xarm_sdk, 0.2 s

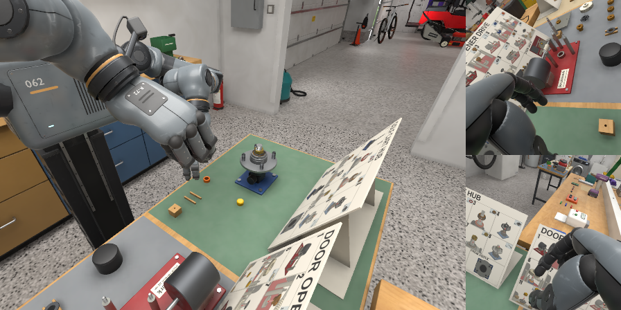R 601 1 342, -3 35 -94, 100 9 0, 9, tips 17 28 124, 25 64 125, 6 44 75, -13 40 66. L 443 123 173, -1 -1 -100, -68 73 0, 76, tips 17 0 124, 28 -93 125, 6 -93 124, -13 -40 67. Camera 843 -201 554, -52 64 -57, 78 63 0
right.set_servo_cartesian([600.6, 0.9, 342.2, -179.9, -20.4, 94.9])
right.set_gripper_position(82)
right.move_thumb(16.7, 28.1, 123.8)
right.move_index(25.0, 64.0, 124.9)
right.move_middle(5.6, 43.8, 75.0)
right.move_ring(-13.1, 40.3, 66.4)
left.set_servo_cartesian([443.4, 122.6, 172.5, -179.9, -0.5, -137.0])
left.set_gripper_position(674)
left.move_thumb(16.9, -0.4, 123.7)
left.move_index(27.8, -93.1, 124.7)
left.move_middle(5.6, -93.0, 124.4)
left.move_ring(-13.1, -40.4, 67.0)

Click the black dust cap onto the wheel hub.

right.set_servo_cartesian([600.6, -1.2, 343.0, -179.9, -19.9, 94.9])
right.set_gripper_position(81)
right.move_thumb(17.1, 27.4, 123.9)
right.move_index(25.5, 64.5, 124.6)
right.move_middle(5.6, 44.0, 74.4)
right.move_ring(-13.2, 40.3, 66.5)
left.set_servo_cartesian([438.3, 91.3, 167.4, -180.0, -0.1, -134.5])
left.set_gripper_position(676)
left.move_thumb(17.0, -0.2, 123.1)
left.move_index(27.8, -93.6, 124.7)
left.move_middle(5.6, -93.6, 124.4)
left.move_ring(-13.1, -40.4, 67.1)
